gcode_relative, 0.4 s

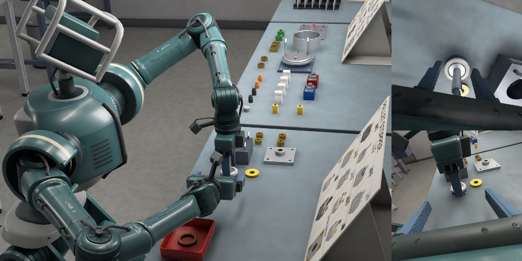R 405 34 64, -4 96 -29, 100 5 0, 105. L 402 133 29, 0 0 -100, -5 100 0, 58. Base. Camera 798 -1342 943, -28 84 -46, 96 28 -7

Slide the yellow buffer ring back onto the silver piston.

T2 G91 G1 X0.2 Y1.0 Z7.7 A0.0 B0.0 C0.0 S58.1
